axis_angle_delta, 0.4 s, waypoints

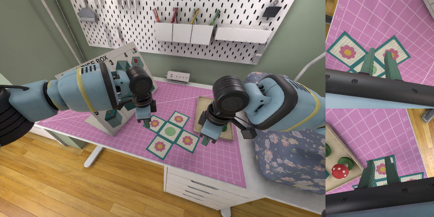R 449 -187 81, 0 0 -100, -78 62 0, 22. L 557 30 67, 1 -4 -100, 100 -1 1, 22. Base. Camera 240 -7 467, 70 -6 -71, -9 -100 0

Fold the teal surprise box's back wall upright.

right position: 0.7 0.8 -1.2
left position: 5.4 0.7 0.1; rotation: 0.06 0.00 -1.00 28.9
base: 0.0 0.0 0.0
